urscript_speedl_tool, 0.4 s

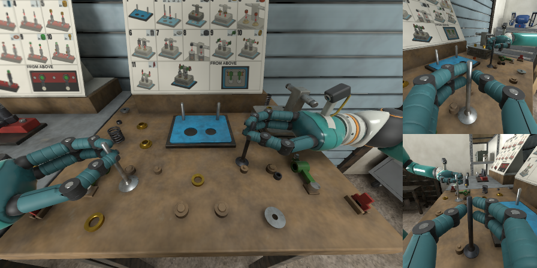R 99 159 198, -100 3 -1, -1 0 100, 7, tips 0 -12 146, 12 11 147, -12 11 147. L -150 161 139, 82 4 57, 57 0 -82, 5, tips 0 11 146, 12 -12 147, -12 -12 147. Base. Head 0 40. Camera 250, 0 64 77, 100 0 0

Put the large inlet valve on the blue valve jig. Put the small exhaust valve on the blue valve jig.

speedl(in_tool([0.007, 0.000, 0.000, 0.00, 0.00, 0.00]), a=5) # right
rq_move(254) # right
set_thumb([0.000, 0.011, -0.006]) # right
set_index([0.000, -0.007, -0.003]) # right
set_middle([0.000, -0.006, -0.003]) # right
speedl(in_tool([0.006, 0.000, 0.000, 0.00, 0.00, 0.00]), a=5) # left
rq_move(255) # left
set_thumb([0.000, -0.013, -0.009]) # left
set_index([0.000, 0.008, -0.006]) # left
set_middle([0.000, 0.009, -0.005]) # left
set_base([0.000, 0.000, 0.000])
set_head([0.00, 0.00])
